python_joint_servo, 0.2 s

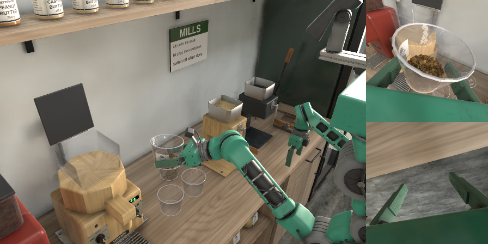R joints -2 -42 48 109 116 153 118, 303 -225 135, 0 0 -100, 0 -100 0, 104. L joints 10 -25 46 109 142 76 -17, 532 391 372, 83 40 -38, 38 -92 -14, 92. Torso joints 430. Base. Camera -44 932 988, 58 -63 -52, -74 -68 0
right.servo_j([-0.036, -0.731, 0.830, 1.901, 2.025, 2.662, 2.061])
right.gripper.move(0.104)
left.servo_j([0.173, -0.430, 0.803, 1.906, 2.483, 1.334, -0.299])
left.gripper.move(0.092)
torso.move(0.430)
base.move(0.000, 0.000, 0.000)

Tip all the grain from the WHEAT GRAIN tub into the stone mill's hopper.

right.servo_j([-0.036, -0.731, 0.831, 1.899, 2.024, 2.664, 2.060])
left.servo_j([0.230, -0.279, 0.865, 1.761, 2.426, 1.424, -0.404])
left.gripper.move(0.086)
